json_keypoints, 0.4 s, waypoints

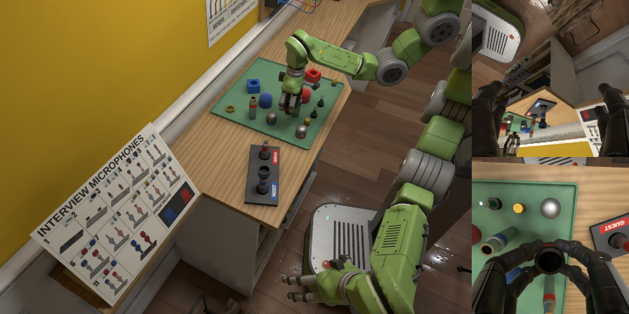R 424 -140 127, 1 0 -100, 25 97 0, 12, tips 19 -16 146, 18 13 145, -18 15 145, -18 -14 145. L 304 503 181, 26 -43 -87, 85 52 0, 126, tips 18 74 147, 18 -74 147, -18 -74 147, -18 74 147. Base. Camera 435 830 946, 12 -64 -76, -98 -20 0
{"right": {"points": [423.6, -139.7, 247.3, 420.3, -155.5, 127.3, 428.5, -124.2, 127.3], "thumb": [19.1, -15.6, 145.6], "index": [18.4, 12.7, 145.5], "middle": [-18.4, 15.4, 145.3], "ring": [-18.4, -14.3, 145.3]}, "left": {"points": [271.9, 553.7, 285.2, 365.8, 540.9, 181.5, 241.4, 464.3, 181.2], "thumb": [18.4, 74.0, 146.6], "index": [18.4, -74.1, 146.5], "middle": [-18.4, -74.1, 146.5], "ring": [-18.4, 74.1, 146.5]}, "base": [0.0, 0.0, 0.000]}

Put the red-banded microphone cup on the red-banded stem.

{"right": {"points": [451.1, -69.5, 275.4, 449.4, -79.5, 155.4, 452.7, -59.8, 155.4], "thumb": [18.2, 1.0, 137.6], "index": [19.4, -9.4, 134.9], "middle": [-17.4, -7.7, 134.7], "ring": [-17.4, 7.2, 134.7]}, "left": {"points": [272.2, 553.9, 285.0, 366.1, 541.2, 181.3, 241.7, 464.6, 180.9]}, "base": [0.1, 0.1, 0.000]}
